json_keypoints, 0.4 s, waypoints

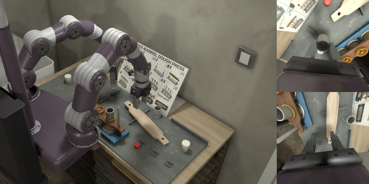R 437 -184 199, 0 0 -100, 99 -11 0, 49. L 526 68 171, 0 0 -100, -87 -49 0, 40. Base. Camera -467 -836 1226, 61 45 -65, 62 -78 4
{"right": {"points": [437.1, -184.5, 319.2, 402.5, -180.4, 199.3, 471.2, -188.2, 199.1]}, "left": {"points": [524.9, 68.2, 291.1, 499.2, 53.6, 171.0, 551.8, 83.1, 171.3]}, "base": [0.0, 0.0, 0.000]}

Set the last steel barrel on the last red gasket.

{"right": {"points": [467.1, -197.4, 306.6, 434.2, -208.0, 186.6, 499.8, -186.1, 186.7]}, "left": {"points": [476.1, 81.6, 313.8, 454.1, 64.5, 193.7, 498.5, 98.9, 193.9]}}
